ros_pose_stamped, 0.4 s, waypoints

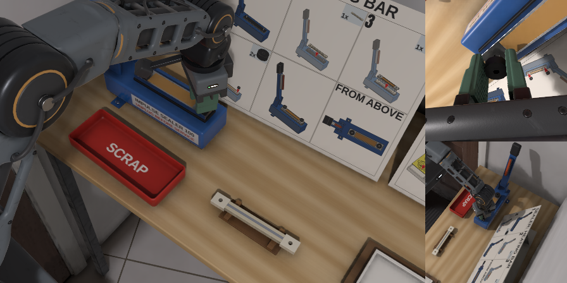R 562 21 101, 1 0 -100, 51 86 1, 24. Camera 107 -375 815, 45 37 -81, 65 -76 2
pose: {position: {x: 0.5621, y: 0.0214, z: 0.1009}, orientation: {x: 0.263, y: 0.965, z: 0.002, w: 0.003}}
gripper: {position: 0.0240}

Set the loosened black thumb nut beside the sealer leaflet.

pose: {position: {x: 0.5639, y: 0.0131, z: 0.1100}, orientation: {x: 0.284, y: 0.959, z: 0.002, w: 0.003}}
gripper: {position: 0.0187}
